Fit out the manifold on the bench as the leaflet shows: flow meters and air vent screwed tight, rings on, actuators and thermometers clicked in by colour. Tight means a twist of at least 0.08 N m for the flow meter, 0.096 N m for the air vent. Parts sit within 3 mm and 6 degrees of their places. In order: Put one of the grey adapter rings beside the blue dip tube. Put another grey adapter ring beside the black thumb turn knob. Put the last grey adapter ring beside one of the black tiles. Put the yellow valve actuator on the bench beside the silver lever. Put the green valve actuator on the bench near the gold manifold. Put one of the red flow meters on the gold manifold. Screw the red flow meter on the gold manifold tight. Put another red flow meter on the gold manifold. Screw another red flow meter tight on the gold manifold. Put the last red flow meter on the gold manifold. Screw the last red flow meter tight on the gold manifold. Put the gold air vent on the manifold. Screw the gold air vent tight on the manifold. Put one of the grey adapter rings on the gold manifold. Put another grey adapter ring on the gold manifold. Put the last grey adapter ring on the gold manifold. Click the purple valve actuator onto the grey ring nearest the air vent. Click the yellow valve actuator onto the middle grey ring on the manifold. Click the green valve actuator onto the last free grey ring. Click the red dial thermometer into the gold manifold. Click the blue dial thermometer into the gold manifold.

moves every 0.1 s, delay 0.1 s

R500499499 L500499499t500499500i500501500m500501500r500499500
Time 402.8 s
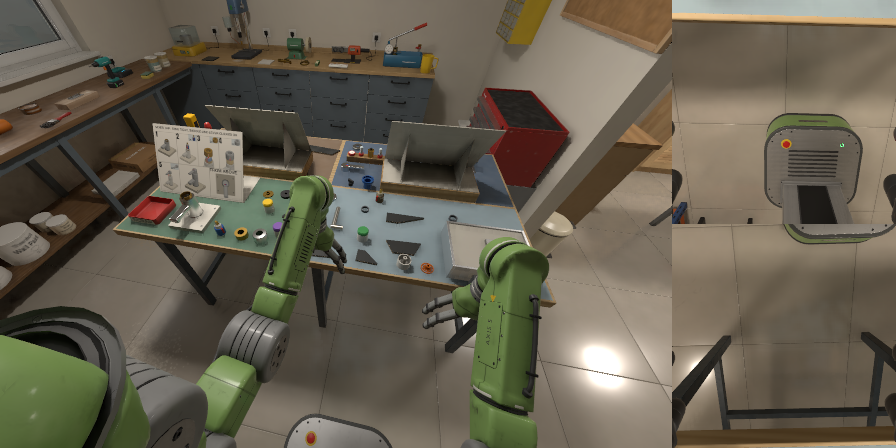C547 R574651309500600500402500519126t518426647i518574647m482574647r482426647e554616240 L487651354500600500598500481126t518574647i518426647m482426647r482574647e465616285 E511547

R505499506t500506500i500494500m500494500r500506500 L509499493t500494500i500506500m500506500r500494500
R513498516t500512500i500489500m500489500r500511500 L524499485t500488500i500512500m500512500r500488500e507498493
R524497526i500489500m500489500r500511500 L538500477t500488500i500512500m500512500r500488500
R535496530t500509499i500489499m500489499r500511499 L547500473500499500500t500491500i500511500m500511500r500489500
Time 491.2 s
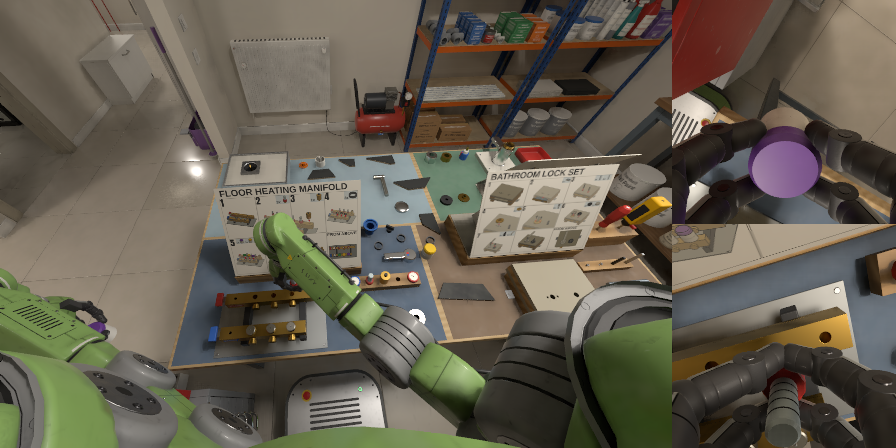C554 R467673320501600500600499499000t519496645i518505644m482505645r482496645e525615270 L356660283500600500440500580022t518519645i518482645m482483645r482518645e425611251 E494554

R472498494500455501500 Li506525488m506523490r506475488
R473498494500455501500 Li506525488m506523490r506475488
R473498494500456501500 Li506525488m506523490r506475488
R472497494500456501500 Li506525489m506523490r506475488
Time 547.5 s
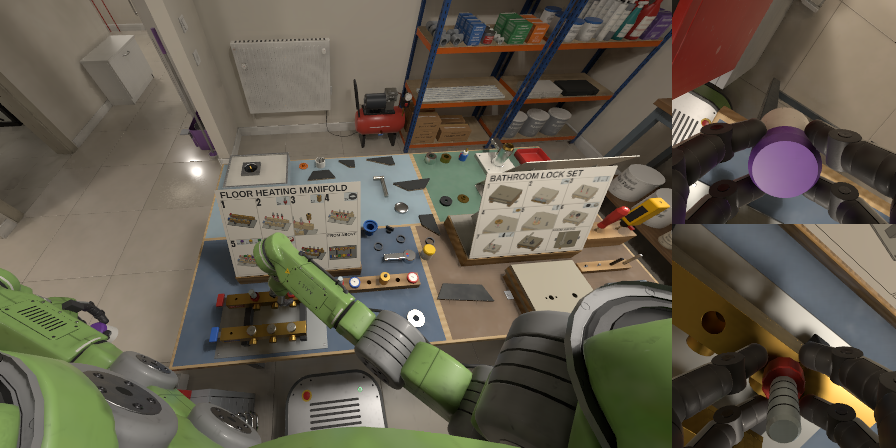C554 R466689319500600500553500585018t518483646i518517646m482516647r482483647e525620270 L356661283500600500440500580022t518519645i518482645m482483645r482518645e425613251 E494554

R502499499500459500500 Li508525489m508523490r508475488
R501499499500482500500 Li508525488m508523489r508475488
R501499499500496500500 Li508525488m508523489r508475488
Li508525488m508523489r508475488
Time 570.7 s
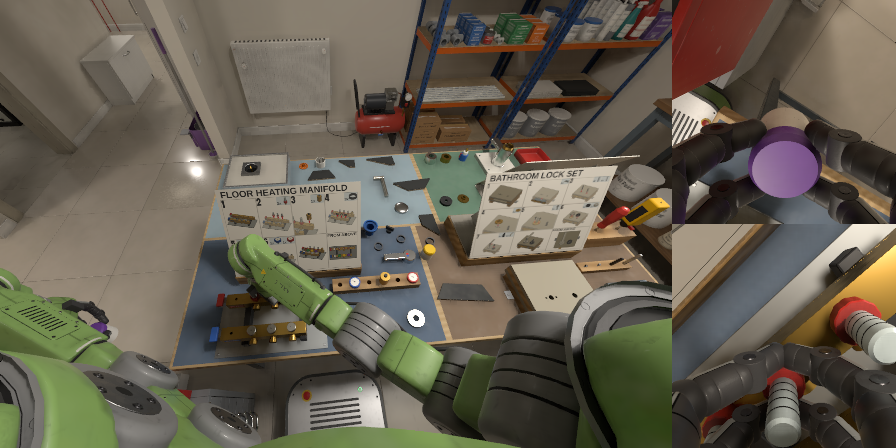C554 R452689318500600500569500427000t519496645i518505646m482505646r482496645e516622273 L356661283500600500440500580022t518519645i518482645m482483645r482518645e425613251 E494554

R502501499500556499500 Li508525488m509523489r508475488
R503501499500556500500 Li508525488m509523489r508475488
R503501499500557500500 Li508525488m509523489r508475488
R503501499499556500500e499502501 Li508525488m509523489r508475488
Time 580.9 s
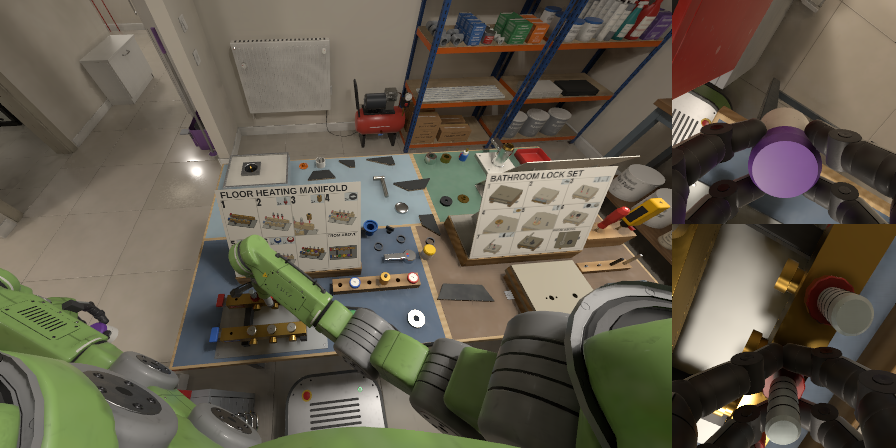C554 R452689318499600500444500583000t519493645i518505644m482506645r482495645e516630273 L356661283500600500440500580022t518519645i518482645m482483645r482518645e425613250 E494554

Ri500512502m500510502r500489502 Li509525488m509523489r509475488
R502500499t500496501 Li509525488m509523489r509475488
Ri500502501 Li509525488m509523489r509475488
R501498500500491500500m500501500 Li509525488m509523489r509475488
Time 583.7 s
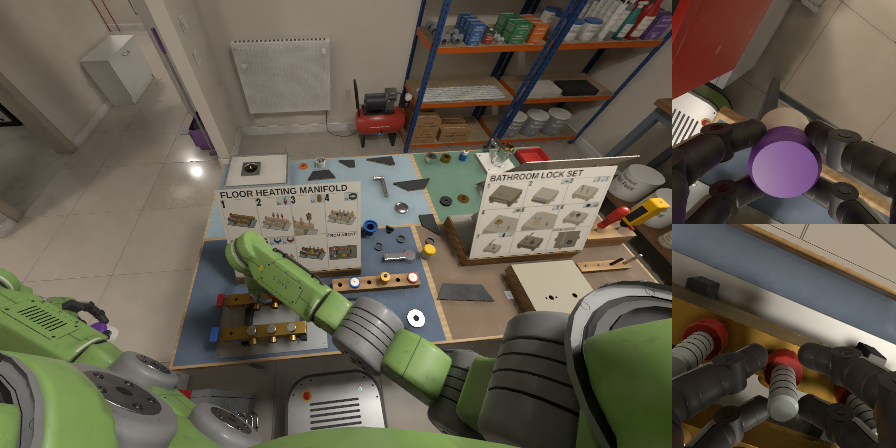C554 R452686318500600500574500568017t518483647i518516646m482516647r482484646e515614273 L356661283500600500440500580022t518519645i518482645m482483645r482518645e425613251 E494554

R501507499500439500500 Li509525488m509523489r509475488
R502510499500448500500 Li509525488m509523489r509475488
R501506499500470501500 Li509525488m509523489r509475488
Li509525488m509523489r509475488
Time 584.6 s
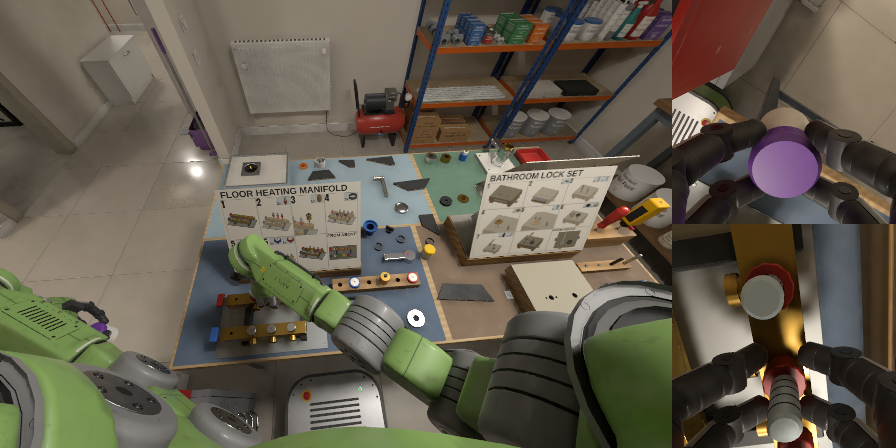C554 R452689318500600500503500600014t518485647i518515646m482515647r482485646e515613274 L356661283500600500440500580022t518519645i518482645m482483645r482518645e425613251 E494554

Rt500505500i500495500m500495500r500504500 Li509525488m509523489r509475488
Rt500505500i500495500m500495500r500504500 Li509525488m509523489r509475488
Rt500505500i500495500m500495500r500504500 Li509525488m509523489r509475488
R501499499500508500500t500500499i500495500m500495500r500504500 Li509525488m509523489r509475488
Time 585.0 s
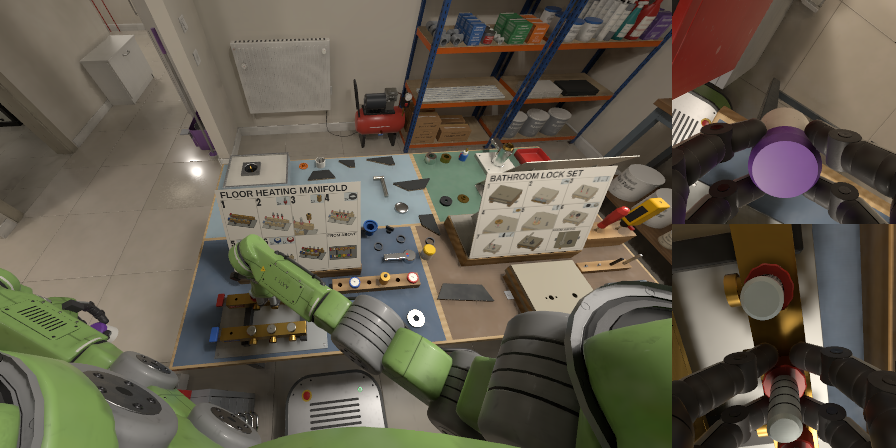C554 R452689318500600500503500600004t518490647i518510647m482509647r482490646e515613274 L356661283500600500440500580022t518519645i518482645m482483645r482518645e425613251 E494554

R501499499500529500500i500494500m500495500r500504501 Li509525488m509523489r509475488
R502499499500547500500t500499499r500504500 Li509525488m509523489r509475488
R502500499500555500500t500505499i500493497m500493497r500505498 Li509525488m509523489r509475488
R501500499500557500500t500519491i500476485m500475484r500523486e499503500 Li509525488m509523489r509475488
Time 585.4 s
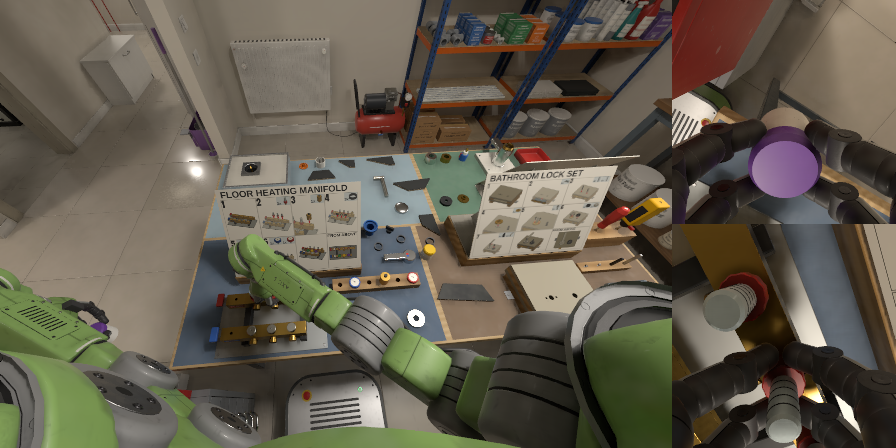C554 R452689318500600500547500588001t518490646i518507648m482507648r482493647e515615273 L356661283500600500440500580022t518519645i518482645m482483645r482518645e425613251 E494554

R501500499500557500500t500530482i500462470m500460469r500538471 Li509525488m509523489r509475488
R501499499500557500500t500533477i500458463m500456462r500543464 Li509525488m509523489r509475488
R501498499500557500500i500459465m500457464r500542466 Li509525488m509523489r509475488
R501498499500557500500t499530479 Li509525488m509523489r509475488
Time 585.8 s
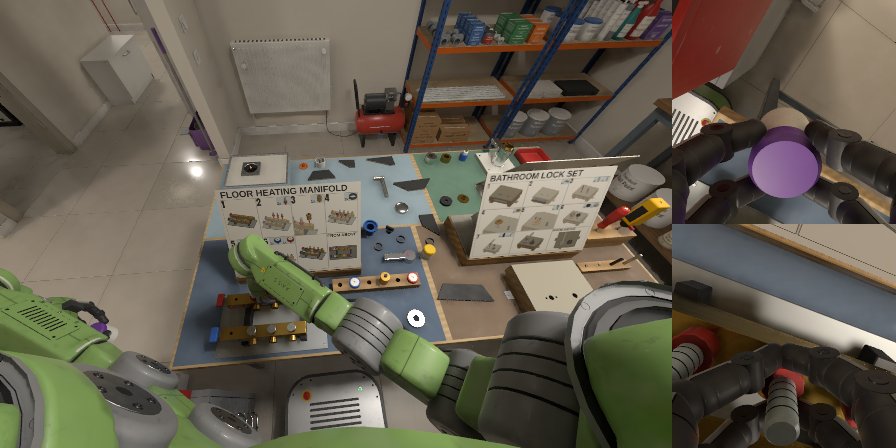C554 R452689318500600500596500527000t519495645i518504645m482504645r482495645e515617273 L356661283500600500440500580022t518519645i518482645m482483645r482518645e425613251 E494554

R501498499501556500500r500541466 Li509525488m509523489r509475488
R501498499500557500500 Li509525488m509523489r509475488
R501498499500557500500t500530479 Li509525488m509523489r509475488
R501498500500557500500 Li509525488m509523489r509475488
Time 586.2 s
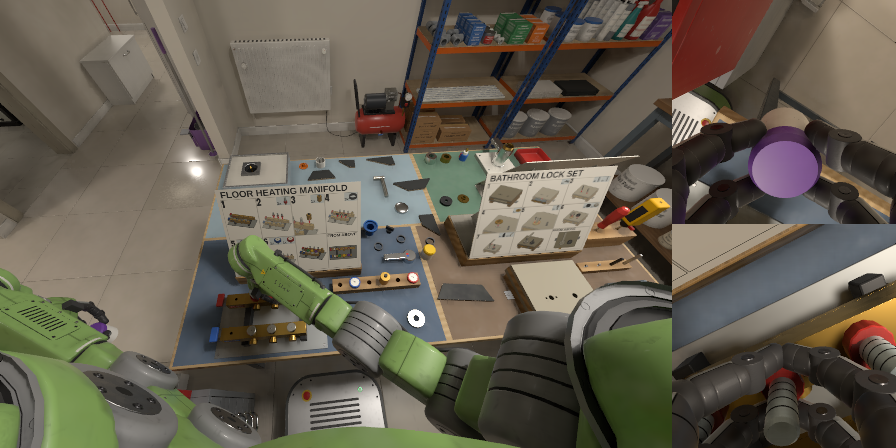C554 R452689318500600500586500449000t519495645i518504645m482504645r482495645e515620273 L356661283500600500440500580022t518519645i518482645m482483645r482518645e425613251 E494554

R501498500500556500500 Li509525488m509523489r509475488
R501498500500557500500 Li509525488m509523489r509475488
R502498500500557500500 Li509525488m509523489r509475488
R502498500500557500500 Li509525488m509523489r509475488
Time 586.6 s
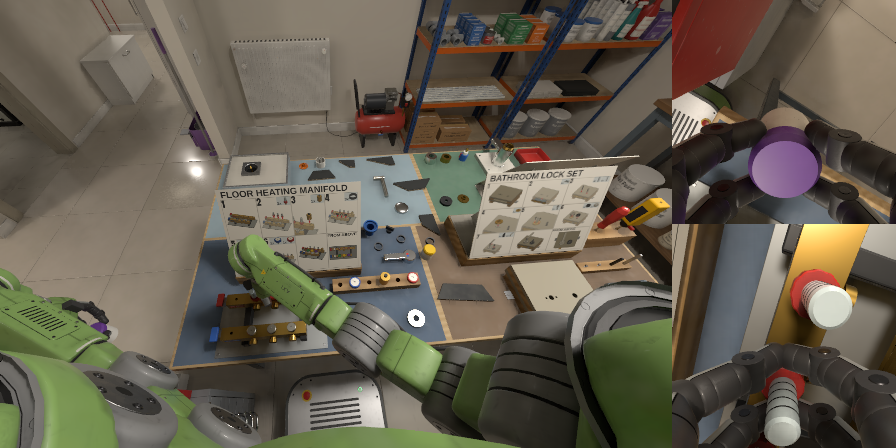C554 R452689318500600500523500403000t519495645i518504645m482504645r482495645e516623273 L356661283500600500440500580022t518519645i518482645m482483645r482518645e425613251 E494554

R502498500500556500500 Li509525488m509523489r509475488
R502498500500556500500 Li509525488m509523489r509475488
R502498500500557500500e499501501 Li509525488m509523489r509475488
R502498500500557500500 Li509525488m509523489r509475488
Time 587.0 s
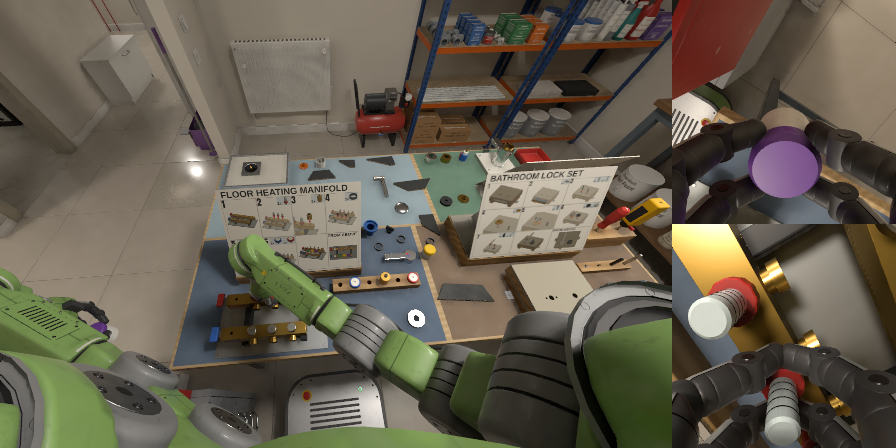C554 R452689318500600499446499416000t519495645i518504645m482504645r482495645e516625273 L356661283500600500440500580022t518519645i518482645m482483645r482518645e425613251 E494554

R502498499500557500500 Li509525488m509523489r509475488
R502498499500557500500 Li509525488m509523489r509475488
R503499499500557500500 Li509525488m509523489r509475488
R503499499500557500500 Li509525488m509523489r509475488
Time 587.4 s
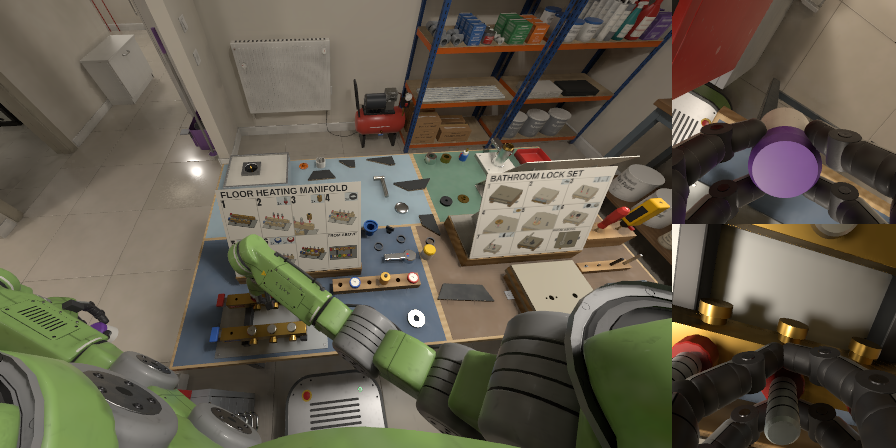C554 R452689318500600499402500482000t519495645i518504645m482504645r482495645e516627273 L356661283500600500440500580022t518519645i518482645m482483645r482518645e425613251 E494554

R503498499500557500500 Li509525488m509523489r509475488
R502498499500557500500 Li509525488m509523489r509475488
R502499499500556500500 Li509525488m509523489r509475488
R503499499500548501500 Li509525488m509523489r509475488
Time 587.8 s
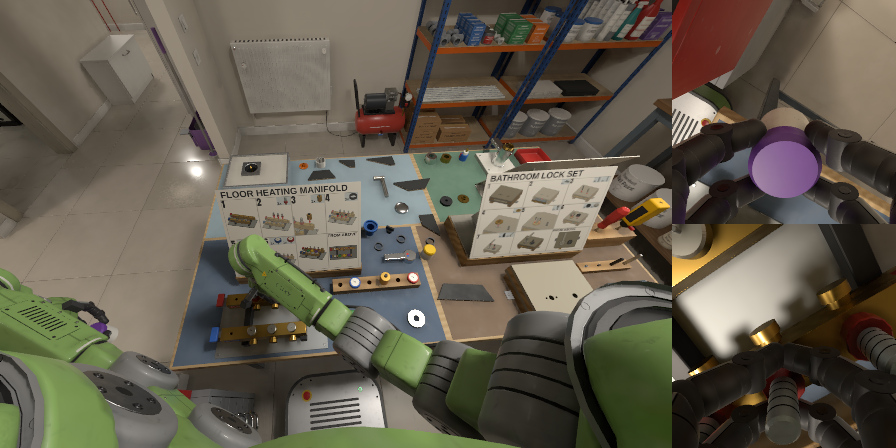C554 R452689318500600500414500550000t519495645i518504645m482504645r482495645e516628273 L356661283500600500440500580022t518519645i518482645m482483645r482518645e425613251 E494554

R502498498500528501500 Li509525488m509523489r509475488
Li509525488m509523489r509475488
Li509525488m509523489r509475488
Li509525488m509523489r509475488
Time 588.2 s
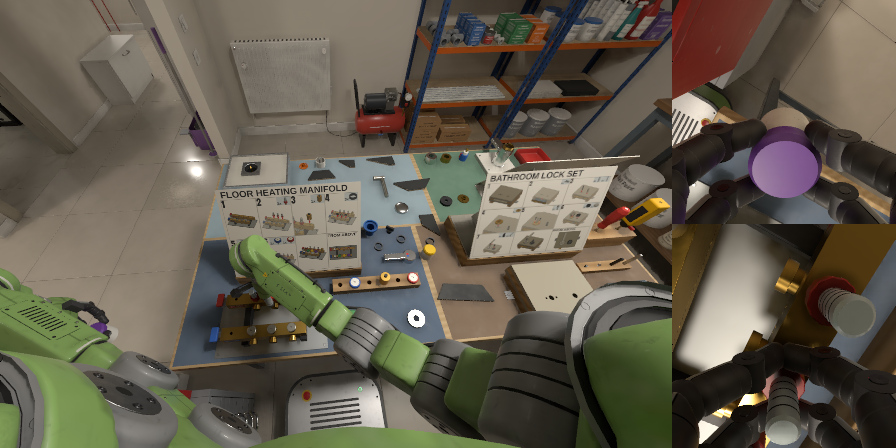C554 R452689317499600500444500583000t519495645i518504645m482504645r482495645e516630273 L356661283500600500440500580022t518519645i518482645m482483645r482518645e425613250 E494554

Rt499528481i500460468m500460467r500539469 Li509525488m509523489r509475488
Rt499516490i500475482m500474482r500525483 Li509525488m509523489r509475488
Rt499498499i500499497m500499497r500502497 Li509525488m509523489r509475488
R502499499t499489502i500512501m500512501r500489502 Li509525488m509523489r509475488
Rr500489502 Li509525488m509523489r509475488
Rt500491502i500512502m500511502r500490502 Li509525488m509523489r509475488
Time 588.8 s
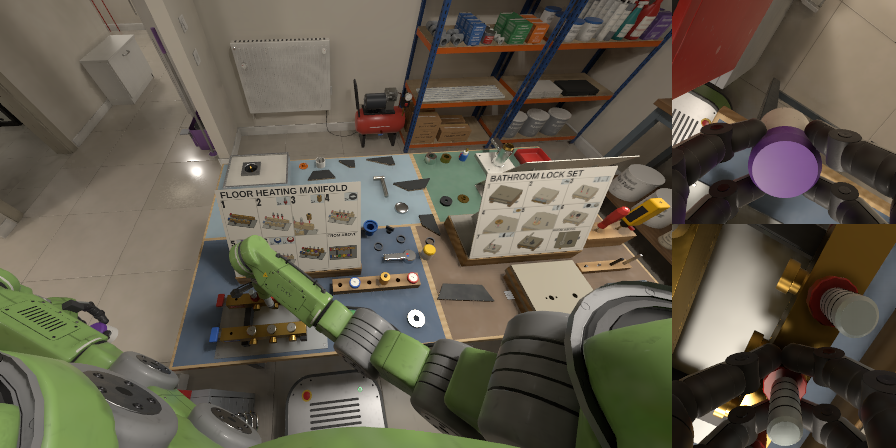C554 R452689318499600500443500582008t518487646i518511645m482511646r482489646e516630273 L356661283500600500440500580022t518519645i518482645m482483645r482518645e425613251 E494554

R502499499i500508501r500494501 Li509525488m509523489r509475488
Ri500503500m500502500r500498500 Li509525488m509523489r509475488
R501497499500491500500i500500501 Li509525488m509523489r509475488
R501492499501469500500i500499500 Li509525488m509523489r509475488
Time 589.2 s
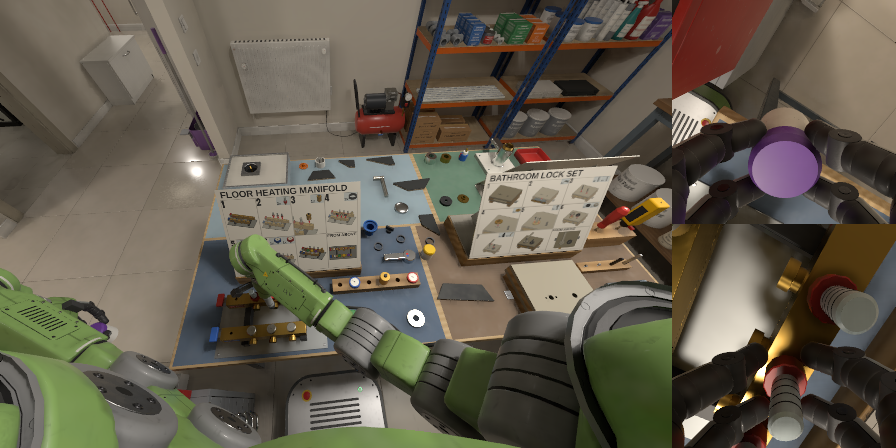C554 R452689318499600500440500580019t519483647i518518646m482517646r482483647e516630273 L356661283500600500440500580022t518519645i518482645m482483645r482518645e425613251 E494554

R501489499501450500500 Li509525488m509523489r509475488
R501492498500441500500 Li509525488m509523489r509475488
R501495499500440499500e498489502 Li509525488m509523489r509475488
R502499500500439499500e498489502 Li509525488m509523489r509475488
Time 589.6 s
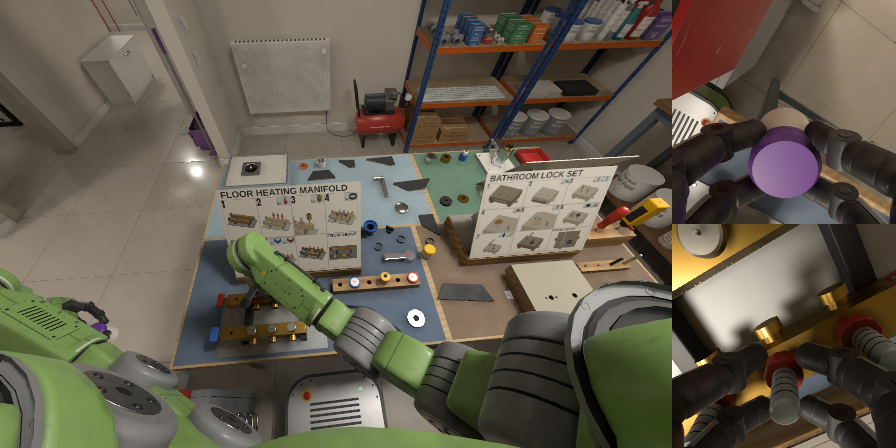C554 R452686318500600500401500516017t519483647i518516646m482516646r482484646e516627273 L356661283500600500440500580022t518519645i518482645m482483645r482518645e425613251 E494554

R501499500500439500500 Li509525488m509523489r509475488
R501499500500439500500 Li509525488m509523489r509475488
R501499499500440500500 Li509525488m509523489r509475488
R501499498500440500500 Li509525488m509523489r509475488
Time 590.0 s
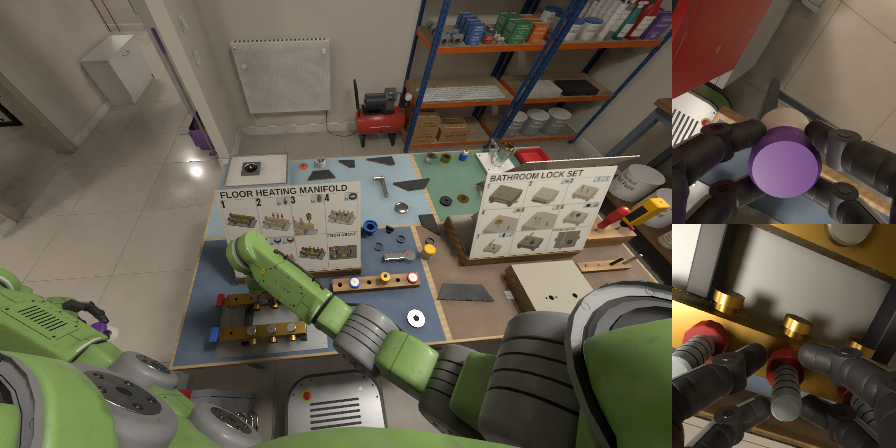C554 R452686318500600500424500435018t519483647i518517646m482516646r482484646e516624273 L356661283500600500440500580022t518519645i518482645m482483645r482518645e425613251 E494554

R501499498500439500500 Li509525488m509523489r509475488
R501499499500439500500 Li509525488m509523489r509475488
R501500499500440500500 Li509525488m509523489r509475488
R501501500500440500500e499491500 Li509525488m509523489r509475488
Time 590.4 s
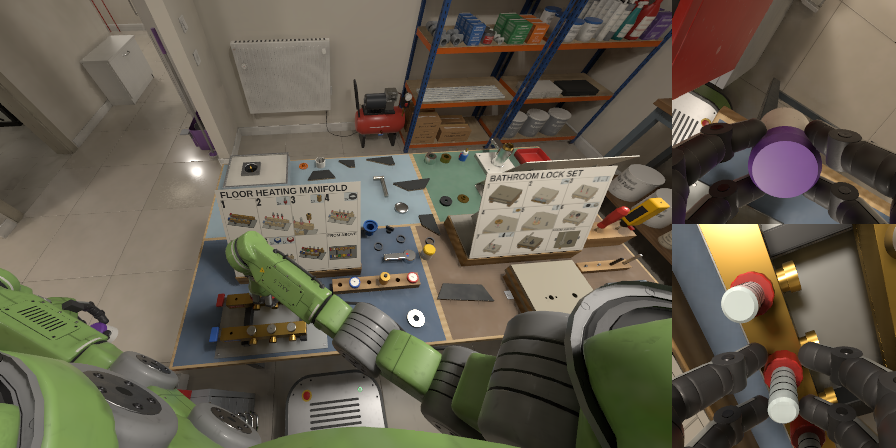C554 R452686318501600499500499400018t519483647i518517646m482516646r482484646e515622273 L356661283500600500440500580022t518519645i518482645m482483645r482518645e425613251 E494554

R501503499500440500500 Li509525488m509523489r509475488
R502508499500439500500 Li509525488m509523489r509475488
R501509499501448501500 Li509525488m509523489r509475488
R501506499500471501500 Li509525488m509523489r509475488
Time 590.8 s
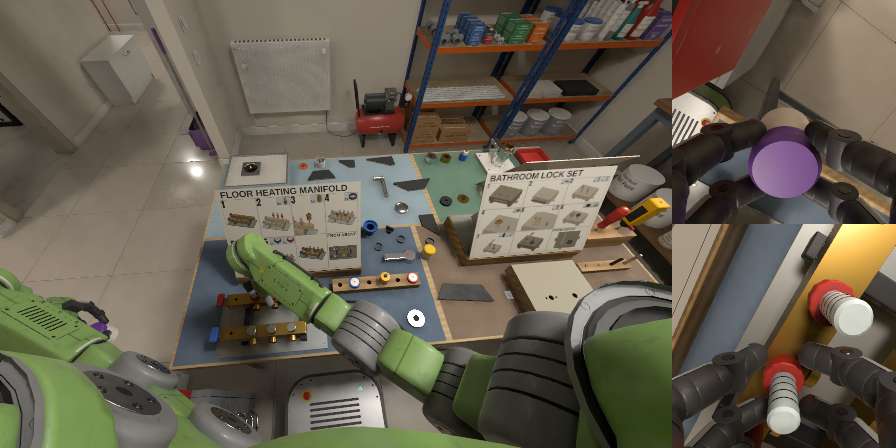C554 R452689318501600500573499432018t519483647i518517646m482516646r482484646e515619273 L356661283500600500440500580022t518519645i518482645m482483645r482518645e425613251 E494554

Li509525488m509523489r509475488
R502499499500499500500 Li509525488m509523489r509475488
R501499499 Li509525488m509523489r509475488
Li509525488m509523489r509475488
Li509525488m509523489r509475488
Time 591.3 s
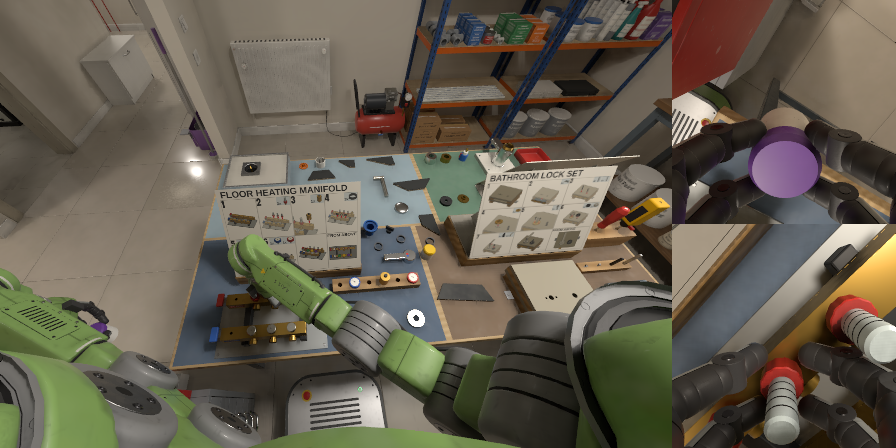C554 R452689318501600500579499438018t519483647i518517646m482516646r482484646e515619273 L356661283500600500440500580022t518519645i518482645m482483645r482518645e425613251 E494554

Rt500505500i500496500m500496500r500504500 Li509525488m509523489r509475488
Li509525488m509523489r509475488
Rt500505500i500495500m500496500r500504500 Li509525488m509523489r509475488
Rt500505500i500495500m500496500r500504500 Li509525488m509523489r509475488
Rt500505500i500495500m500496500r500504500 Li509525488m509523489r509475488
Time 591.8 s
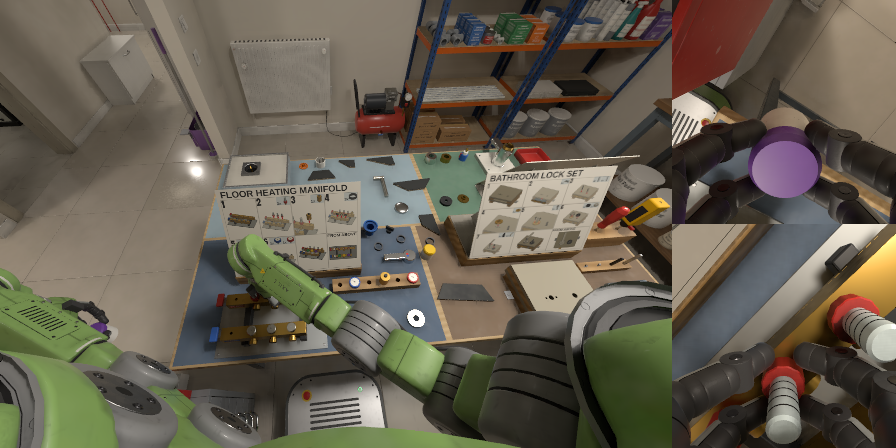C554 R452689318501600500579499438010t519488647i518513646m482513646r482487646e515619273 L356661283500600500440500580022t518519645i518482645m482483645r482518645e425613251 E494554

Rt500505500i500495500m500496500r500504500 Li509525488m509523489r509475488
Rt500505500i500495500m500496500r500505500 Li509525488m509523489r509475488
Rt500500499i500495500m500496500r500501500 Li509525488m509523489r509475488
R502500499501508500500t500504498i500495498m500495498r500505498 Li509525488m509523489r509475488
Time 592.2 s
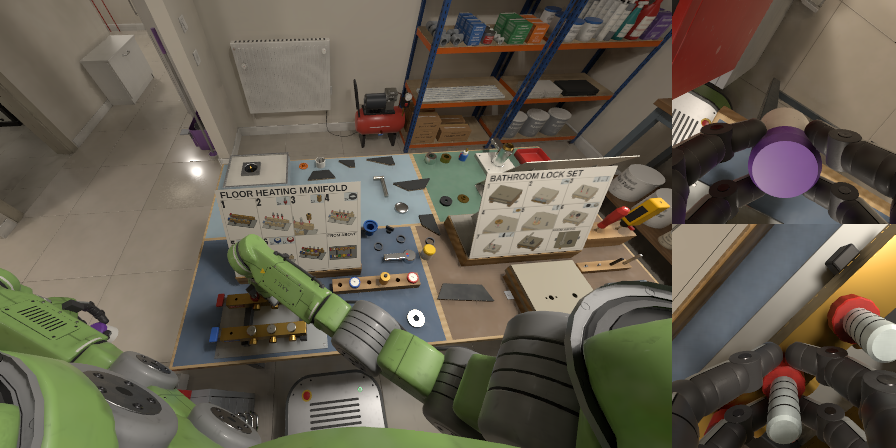C554 R452689318501600500578499438000t519493647i518508647m482509647r482491647e515619273 L356661283500600500440500580022t518519645i518482645m482483645r482518645e425613251 E494554

R502500499501529500500t500517490i500477486m500477487r500524486 Li509525488m509523489r509475488
R501499499500547500500t500526485i500467477m500467477r500535477 Li509525488m509523489r509475488
R501499500500555500500t500526484i500467476m500467477r500535476 Li509525488m509523489r509475488
R502498500500557500500t499527482i500464473m500465475r500536473 Li509525488m509523489r509475488
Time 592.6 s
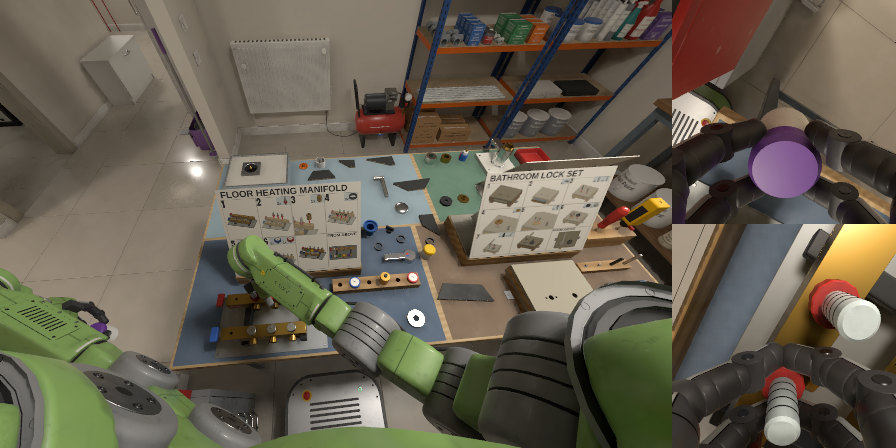C554 R452689318501600500543499410000t519495645i518505645m482505644r482494645e515622273 L356661283500600500440500580022t518519645i518482645m482483645r482518645e425613251 E494554

R502498499500557501500t499529479i500460468m500462470r500539469 Li509525488m509523489r509475488
R502498499500557501500t499531478i500459466m500461468r500540467 Li509525488m509523489r509475488
R502498499500556500500e499502501 Li509525488m509523489r509475488
R502498499500548500500 Li509525488m509523489r509475488
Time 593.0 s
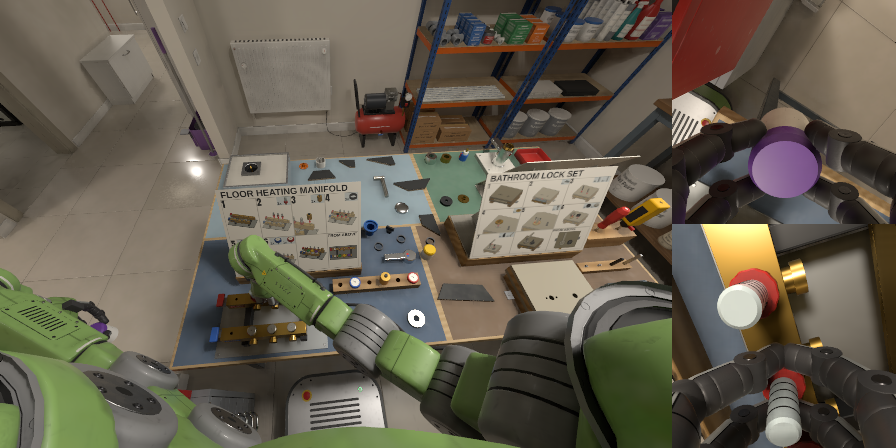C554 R452690318500600500465500406000t519496645i518505645m482504644r482495645e516624273 L356661283500600500440500580022t518519645i518482645m482483645r482518645e425613251 E494554

R502498499500527500500 Li509525488m509523489r509475488
R502498499500509500500 Li509525488m509523489r509475488
Li509525488m509523489r509475488
Li509525488m509523489r509475488
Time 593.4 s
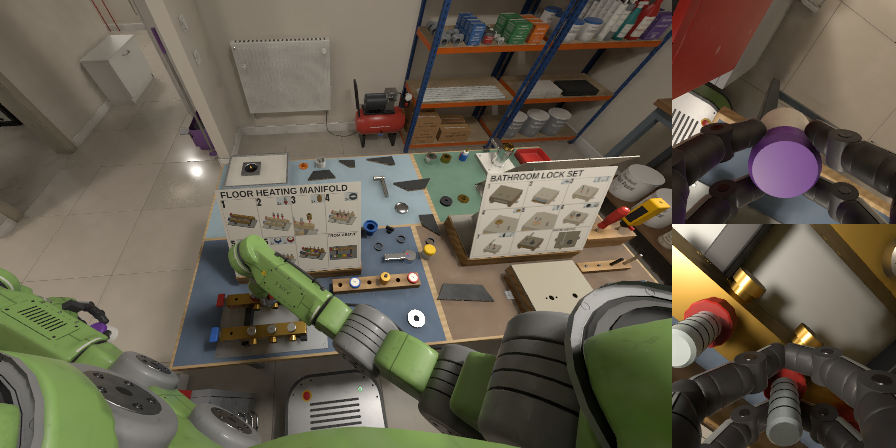C554 R452690318500600499435500424000t519496645i518505645m482504644r482495645e516624273 L356661283500600500440500580022t518519645i518482645m482483645r482518645e425613251 E494554

Rt500528480i500461469m500463471r500538470 Li509525488m509523489r509475488
Rt500516490i500475483m500477485r500525484 Li509525488m509523489r509475488
Rt500497498i500498497m500499498r500502497 Li509525488m509523489r509475488
Rt499488501i500511501m500512502r500489501 Li509525488m509523489r509475488
Rt499488502r500489502 Li509525488m509523489r509475488
Ri500511502m500511503r500490502 Li509525488m509523489r509475488
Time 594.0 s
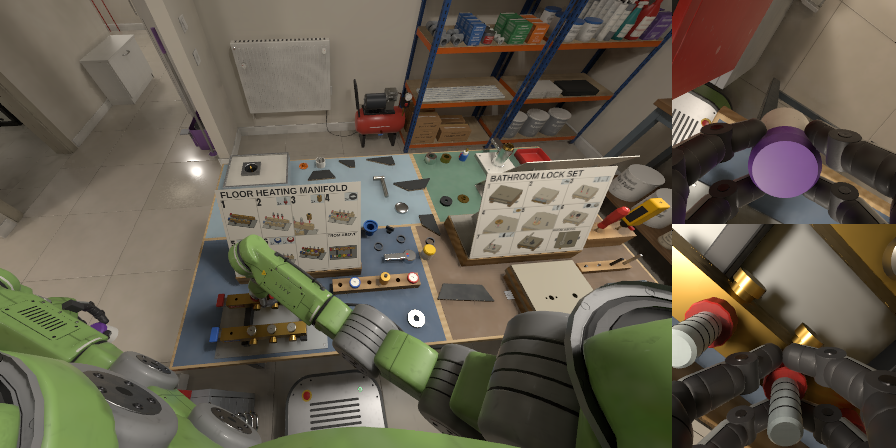C554 R452689318500600499435500424009t519487646i518512645m482511645r482488645e516624273 L356661283500600500440500580022t518519645i518482645m482483645r482518645e425613251 E494554

Rm500508502 Li509525488m509523489r509475488
Ri500502501m500503501 Li509525488m509523489r509475488
R500499499500492500500m500501500 Li509525488m509523489r509475488
R501499499500471500500m500499500 Li509525488m509523489r509475488
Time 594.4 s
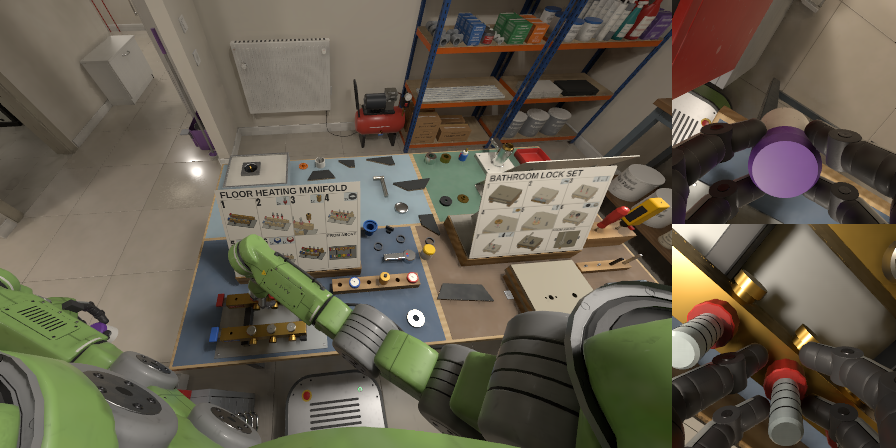C554 R452689318500600499438500421018t518483647i518517647m482518647r482483646e515624273 L356661283500600500440500580022t518519645i518482645m482483645r482518645e425613251 E494554

R501499499500453500500 Li509525488m509523489r509475488
R502500499500445500500 Li509525488m509523489r509475488
R501499499500444501500r500501500 Li509525488m509523489r509475488
R501499499500444501500 Li509525488m509523489r509475488
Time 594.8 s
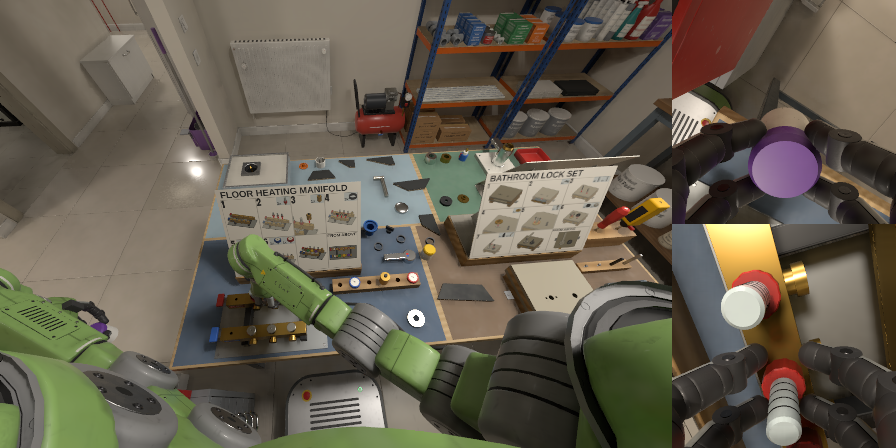C554 R452689318500600499506499400018t518483647i518517647m482517647r482483646e515622273 L356661283500600500440500580022t518519645i518482645m482483645r482518645e425613251 E494554

R501499499500444500500 Li509525488m509523489r509475488
R501500499500443500500e498490501 Li509525488m509523489r509475488
R501499499501452500500 Li509525488m509523489r509475488
R502499499501473500500 Li509525488m509523489r509475488
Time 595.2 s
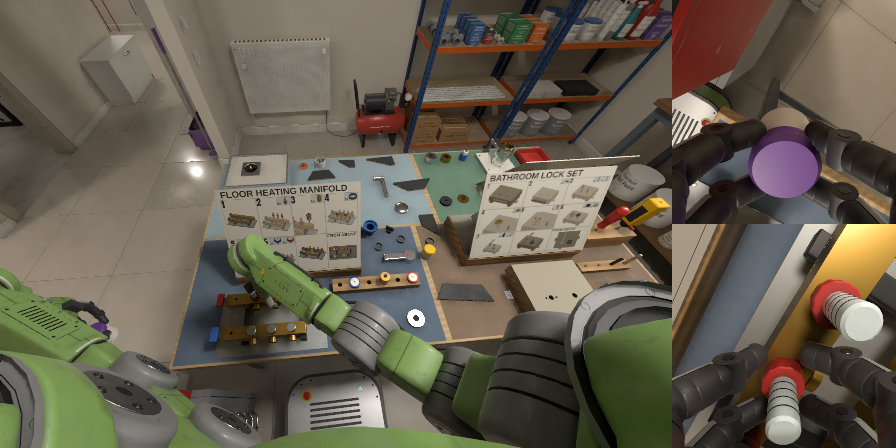C554 R452689318501600500573499432018t518483647i518517647m482517647r482484646e515619273 L356661283500600500440500580022t518519645i518482645m482483645r482518645e425613251 E494554

R501499499500491500500 Li509525488m509523489r509475488
Li509525488m509523489r509475488
R501499500 Li509525488m509523489r509475488
Rt500505500i500495500m500495500r500504500 Li509525488m509523489r509475488
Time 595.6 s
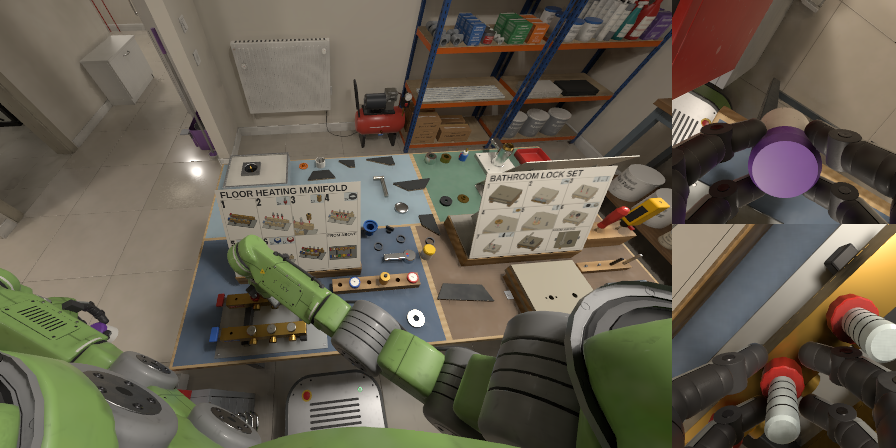C554 R452689318501600500578499438018t518483647i518517647m482517647r482484646e515619273 L356661283500600500440500580022t518519645i518482645m482483645r482518645e425613251 E494554

Ri500494500 Li509525488m509523489r509475488
Rt500506500m500494500r500505500 Li509525488m509523489r509475488
Rt500506500i500494500m500494500r500505500 Li509525488m509523489r509475488
Rt500505500i500494500m500494500r500505500 Li509525488m509523489r509475488
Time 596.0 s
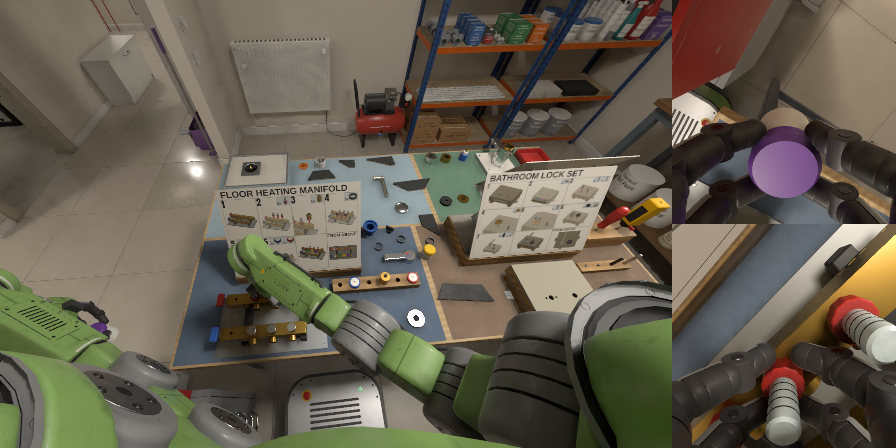C554 R452689318501600500578499438006t518490647i518511647m482511647r482488647e515619273 L356661283500600500440500580022t518519645i518482645m482483645r482518645e425613251 E494554

Rt500506500i500494500m500494500r500505500 Li509525488m509523489r509475488
R501499499500508500500i500495500m500499500r500505500 Li509525488m509523489r509475488
R501499499500528500500m500500499r500506499 Li509525488m509523489r509475488
R502500499500547500500t500512494i500482491m500481491r500517492 Li509525488m509523489r509475488
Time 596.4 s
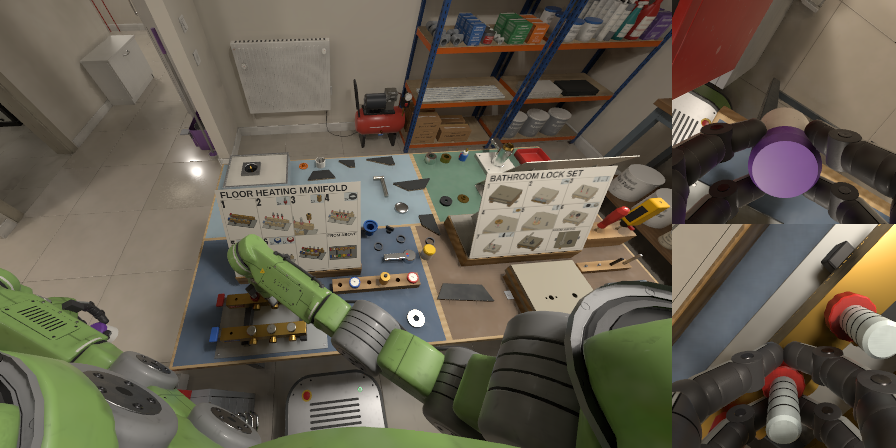C554 R452689318501600500567499426000t518493648i518507648m482510648r482492647e515620274 L356661283500600500440500580022t518519645i518482645m482483645r482518645e425613251 E494554

R502500499500555500500t500525485i500466477m500464478r500533479 Li509525488m509523489r509475488
R502500499500556500500t500535474i500454460m500453462r500544463 Li509525488m509523489r509475488
R502499499501556500500t500534475i500455461 Li509525488m509523489r509475488
R502499499500557500500i500456462m500457464 Li509525488m509523489r509475488
